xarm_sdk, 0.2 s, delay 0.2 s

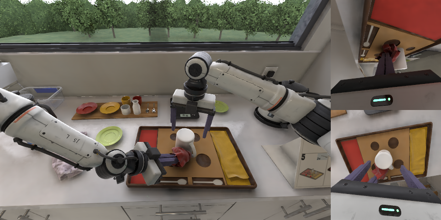R 498 -115 147, 0 -1 -100, -36 -93 1, 112. L 426 -59 62, 37 -70 -61, 88 47 -1, 2. Base. Head -3 39. Camera 156 -4 531, 78 -4 -63, -5 -100 0
right.set_servo_cartesian([497.7, -115.0, 146.5, 179.5, -0.5, -21.2])
right.set_gripper_position(742)
left.set_servo_cartesian([426.4, -59.3, 61.9, -179.2, 52.5, 118.8])
left.set_gripper_position(14)
base.move(0.0, 0.0, 0.0)
head.move(-3.0, 39.0)

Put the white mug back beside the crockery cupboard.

right.set_servo_cartesian([506.5, -110.7, 134.2, 179.4, 0.1, -21.6])
left.set_servo_cartesian([419.1, -63.5, 59.2, -179.1, 52.5, 118.8])
left.set_gripper_position(0)
base.move(0.1, -0.1, 0.0)
